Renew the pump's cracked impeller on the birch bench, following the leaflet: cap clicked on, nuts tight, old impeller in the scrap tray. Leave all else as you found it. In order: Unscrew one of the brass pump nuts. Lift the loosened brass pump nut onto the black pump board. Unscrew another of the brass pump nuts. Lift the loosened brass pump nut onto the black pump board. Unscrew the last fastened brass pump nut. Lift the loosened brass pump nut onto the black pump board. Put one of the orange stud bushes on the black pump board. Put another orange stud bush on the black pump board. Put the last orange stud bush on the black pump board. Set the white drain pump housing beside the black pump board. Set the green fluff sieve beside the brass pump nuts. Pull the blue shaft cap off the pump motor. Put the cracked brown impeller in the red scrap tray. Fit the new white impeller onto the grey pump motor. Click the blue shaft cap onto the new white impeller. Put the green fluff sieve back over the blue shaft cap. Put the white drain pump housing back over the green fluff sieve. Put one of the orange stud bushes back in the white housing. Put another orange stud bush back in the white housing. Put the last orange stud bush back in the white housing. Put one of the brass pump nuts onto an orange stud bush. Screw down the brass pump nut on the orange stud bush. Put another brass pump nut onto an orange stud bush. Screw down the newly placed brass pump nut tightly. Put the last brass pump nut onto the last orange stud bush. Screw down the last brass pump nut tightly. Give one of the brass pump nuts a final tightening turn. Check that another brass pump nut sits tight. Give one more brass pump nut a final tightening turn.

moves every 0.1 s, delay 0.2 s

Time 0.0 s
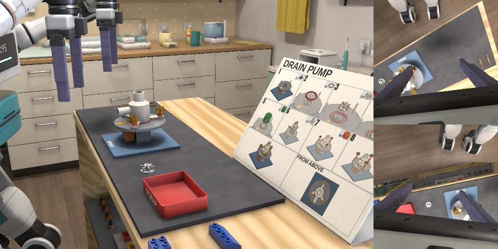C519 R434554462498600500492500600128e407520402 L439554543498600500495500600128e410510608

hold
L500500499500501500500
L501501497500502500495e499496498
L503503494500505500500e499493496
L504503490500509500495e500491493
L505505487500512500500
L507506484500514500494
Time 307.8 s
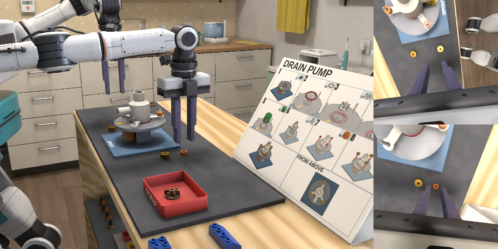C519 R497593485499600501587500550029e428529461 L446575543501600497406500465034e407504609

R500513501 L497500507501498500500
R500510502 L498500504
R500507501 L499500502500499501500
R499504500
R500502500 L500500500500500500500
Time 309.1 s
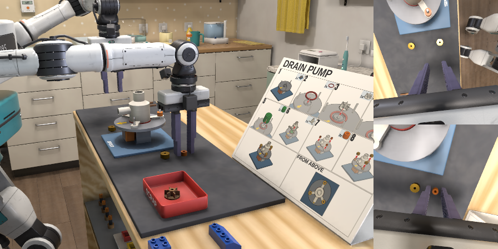C519 R497602486499600501587500550029e429534459 L443575548501600498408500460034e403505614

hold
R500500500500500500496
hold
R499500500500500500496
hold
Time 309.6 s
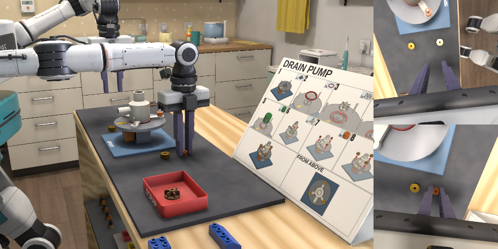C519 R497602486499600501587500550016e429534459 L443575548501600498408500460034e403505614

hold
hold
R501499500500500500496
R501497500
R499495500500501500500
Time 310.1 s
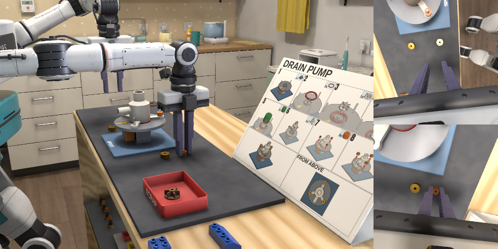C519 R497602486499600501587500550015e429534458 L443575548501600498408500460034e403505614

R499491500
R499487500500501500500
R498483500500502500500
R498480500500503500500
R498478500500503500500
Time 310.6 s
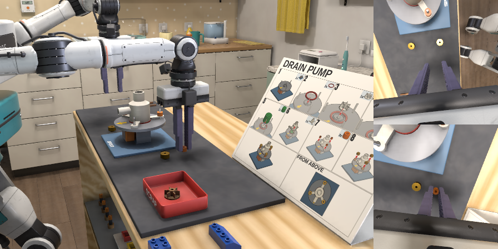C519 R497598486499600501587500549015e429532458 L443575548501600498408500460034e403505614

R497476501500502500500
R496476500500502500500
R494477500500504500500
R490479501500505501500
R486482502500506501500e497484483
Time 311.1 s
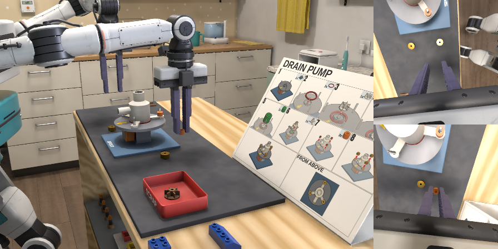C519 R495585486500600501590500544015e428525457 L443575548501600498408500460034e403505614

R483485503500506500500
R480488503500507500500
R479491504500508501500 L500501500
R478493504500507501500
R476494505500507501500
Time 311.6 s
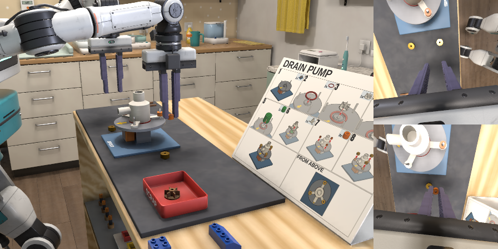C519 R487576487500600501594500534015e426517447 L443575548501600498408500460034e404504614

R476493505501508501500
R477493505501508501500
R478495505500507500500
R478497506500506500500
R479501506500506501500e495494492
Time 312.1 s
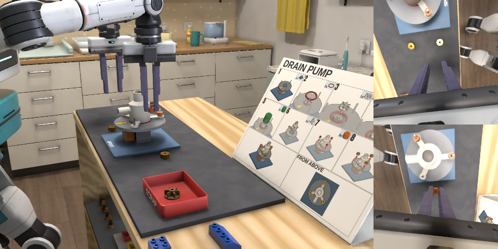C519 R475572490500600502598500519015e423513437 L443575548501600498408500460034e404504614

R481504506500505501500
R486507505500504501500
R493511502
R498511500
R500507500
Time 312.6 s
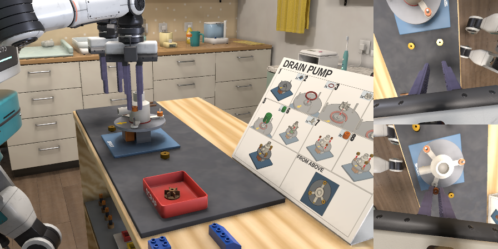C519 R464573494500600501600500509015e421511432 L443575548501600498408500460034e404504614

R500503500
hold
hold
hold
R501500501
